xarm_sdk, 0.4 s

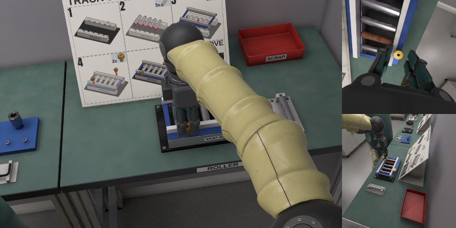R 617 -28 944, 0 0 -100, -53 -85 0, 40. Camera 219 -543 1700, 38 55 -74, 77 -63 -7
arm.set_servo_cartesian([617.3, -28.4, 944.3, 180.0, 0.1, -32.1])
arm.set_gripper_position(305)

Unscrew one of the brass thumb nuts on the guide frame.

arm.set_servo_cartesian([618.2, -27.9, 934.3, 179.9, 0.1, -32.1])
arm.set_gripper_position(283)
